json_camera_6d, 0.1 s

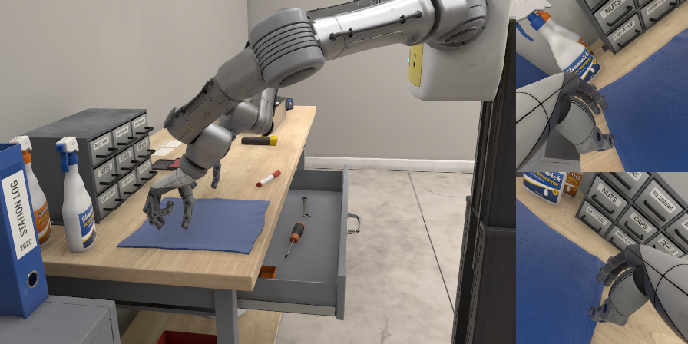R -157 33 1402, 1 95 32, -99 -4 16, 44, tips 14 21 134, 26 81 136, 7 81 135, -11 43 71. L -202 118 1154, 2 95 32, 99 4 -16, 44, tips 14 -21 134, 26 -81 136, 7 -81 136, -11 -44 71. Camera 688, -3 -95 -32
{"right": {"position": [-0.157, 0.033, 1.402], "rotation": [-0.168, 0.315, -0.934, -0.986, -0.041, 0.163], "gripper": 0.044, "thumb": [0.014, 0.021, 0.134], "index": [0.026, 0.081, 0.136], "middle": [0.007, 0.081, 0.135], "ring": [-0.011, 0.043, 0.071]}, "left": {"position": [-0.202, 0.118, 1.154], "rotation": [0.165, -0.318, 0.934, 0.986, 0.036, -0.162], "gripper": 0.044, "thumb": [0.014, -0.021, 0.134], "index": [0.026, -0.081, 0.136], "middle": [0.007, -0.081, 0.136], "ring": [-0.011, -0.044, 0.071]}}

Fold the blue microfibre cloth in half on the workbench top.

{"right": {"position": [-0.130, 0.030, 1.409], "rotation": [-0.168, 0.317, -0.934, -0.986, -0.029, 0.167], "gripper": 0.044, "thumb": [0.014, 0.022, 0.134], "index": [0.026, 0.081, 0.136], "middle": [0.007, 0.081, 0.135], "ring": [-0.011, 0.044, 0.071]}, "left": {"position": [-0.177, 0.119, 1.149], "rotation": [0.165, -0.318, 0.934, 0.986, 0.027, -0.165], "gripper": 0.044, "thumb": [0.014, -0.021, 0.134], "index": [0.026, -0.081, 0.135], "middle": [0.007, -0.082, 0.135], "ring": [-0.011, -0.044, 0.071]}}
